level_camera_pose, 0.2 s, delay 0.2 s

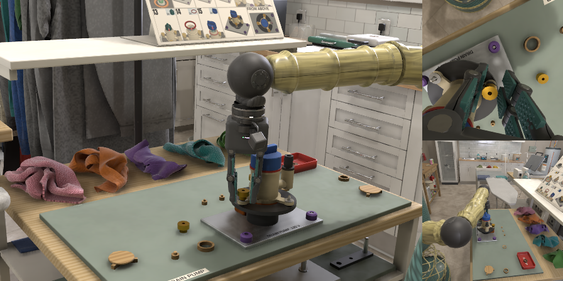R 80 426 1043, 0 100 0, -100 0 8, 27. Camera 533, 1 30 95, 100 -3 0
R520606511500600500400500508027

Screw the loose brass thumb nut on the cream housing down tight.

R517606512500600500427500568016
